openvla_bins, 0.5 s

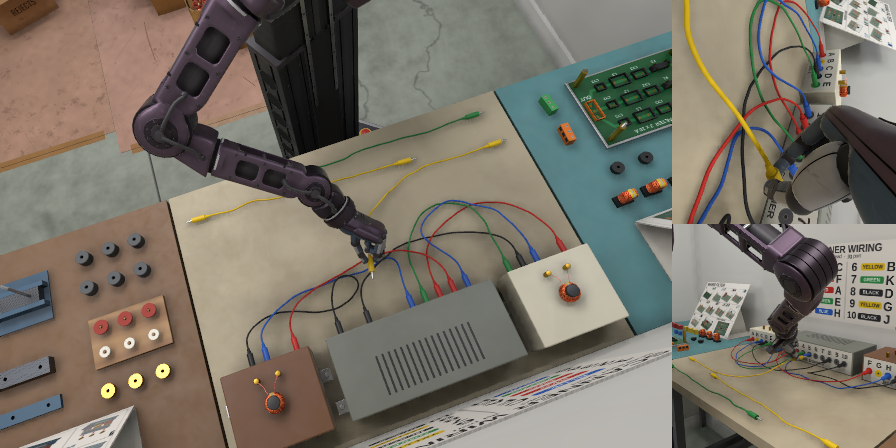R 69 69 939, 8 86 51, 100 -8 -2, 1, tips 13 29 104, 13 49 104, 6 37 54, -8 35 49, -18 35 44. Base. Camera 965, -5 -36 -93

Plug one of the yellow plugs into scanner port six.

150 161 129 125 111 85 0 128 128 128 128 127 128 128 128 127 128 129 127 128 128 128 128 128 128
